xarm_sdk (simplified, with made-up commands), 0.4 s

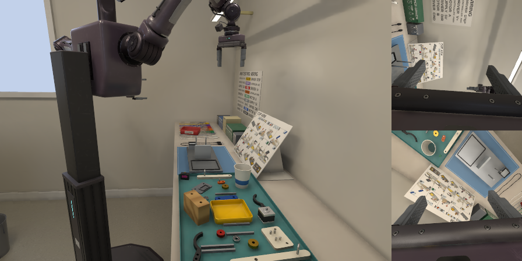R 452 -341 1390, 4 0 -100, -3 100 0, 110. L 429 304 1241, 71 -71 0, 0 0 100, 110. Base. Camera -413 -919 1349, 72 65 -26, 67 -74 2
right.set_servo_cartesian([452.4, -341.3, 1390.3, 179.8, 2.2, -178.5])
right.set_gripper_position(850)
left.set_servo_cartesian([429.2, 304.4, 1240.6, 89.9, 0.2, 44.9])
left.set_gripper_position(850)
base.move(0.0, 0.0, 0.0)

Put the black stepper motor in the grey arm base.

right.set_servo_cartesian([435.2, -420.6, 1391.4, 180.2, 6.0, -174.7])
left.set_servo_cartesian([429.1, 304.3, 1240.7, 89.9, 0.2, 44.9])
base.move(0.0, 0.1, 0.0)
